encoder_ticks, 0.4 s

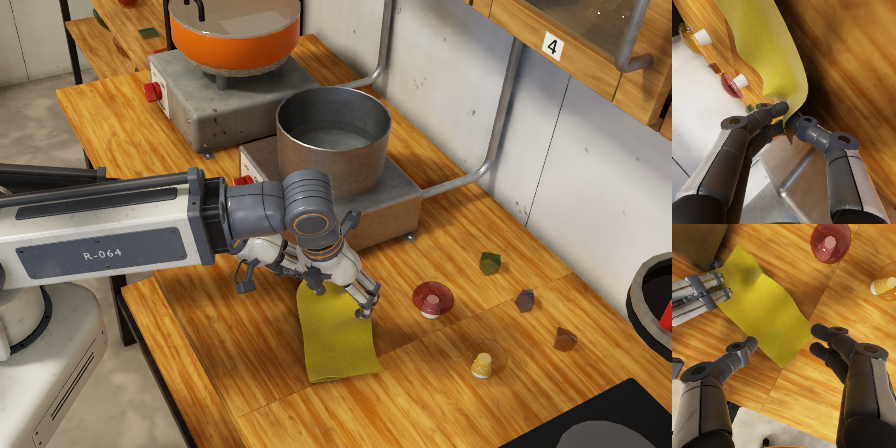R joints 70 99 5 13 -84 34, 267 -603 127, 29 -15 -94, -25 -96 8, 58, tips 0 -38 145, 12 37 147, -12 37 146. L joints -64 80 162 8 -27 -41, 374 -529 46, 30 -75 -60, 30 67 -68, 0, tips 0 12 145, 12 -3 147, -12 -2 146. Torso joints 663. Camera -507 -753 967, 73 16 -66, 26 -96 6
2843,3173,5,2195,1088,2440,58,0,-38,145,12,37,147,-12,37,146,1320,2960,162,2134,1741,1583,0,0,12,145,12,-3,147,-12,-2,146,663

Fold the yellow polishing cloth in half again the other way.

2749,3191,13,2122,1119,2737,58,0,-38,145,12,37,147,-12,37,146,1320,2934,146,2275,1856,1264,0,0,-4,137,12,10,140,-12,9,140,663
